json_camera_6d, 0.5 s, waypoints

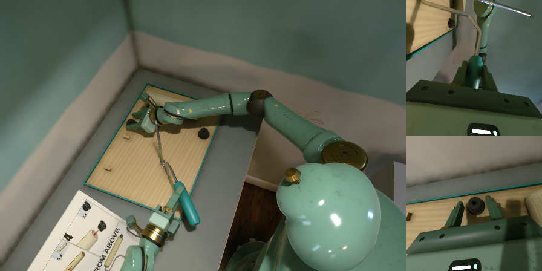R -270 -55 1052, -82 10 57, 26 -81 52, 50. L -66 164 794, 46 -74 49, 5 -53 -85, 31. Base. Camera 911, 5 -53 -84
{"right": {"position": [-0.270, -0.055, 1.052], "rotation": [-0.515, -0.576, -0.635, 0.261, -0.811, 0.524], "gripper": 0.050}, "left": {"position": [-0.066, 0.164, 0.794], "rotation": [-0.887, -0.412, 0.209, 0.048, -0.532, -0.845], "gripper": 0.031}, "base": [0.000, 0.000, 0.000]}

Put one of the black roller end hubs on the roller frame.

{"right": {"position": [-0.282, -0.050, 1.064], "rotation": [-0.515, -0.576, -0.635, 0.262, -0.811, 0.523], "gripper": 0.050}, "left": {"position": [-0.066, 0.164, 0.794], "rotation": [-0.888, -0.406, 0.216, 0.044, -0.542, -0.839], "gripper": 0.021}, "base": [0.000, 0.000, 0.000]}
